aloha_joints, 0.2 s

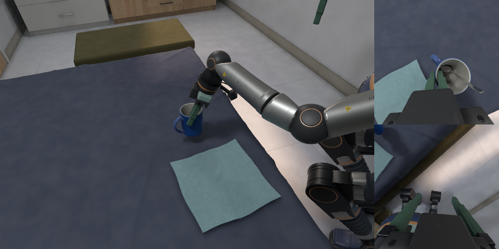R joints 114 39 -84 110 -65 103 -105, 359 -139 348, 1 0 -100, 0 -100 0, 80. L joints 62 27 -53 64 40 -85 50, 633 281 107, 34 17 -93, 42 -91 -1, 7. Torso joints 62. Camera 327 816 657, 38 -63 -68, -88 -48 -4
[1.087, 0.474, -0.918, 1.116, 0.694, -1.483, 0.880, 0.09, 1.997, 0.678, -1.459, 1.922, -1.128, 1.798, -1.828, 1.00, 0.062]

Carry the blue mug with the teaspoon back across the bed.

[1.037, 0.592, -0.875, 1.229, 0.718, -1.507, 0.888, 0.00, 1.997, 0.680, -1.459, 1.924, -1.128, 1.797, -1.828, 1.00, 0.062]
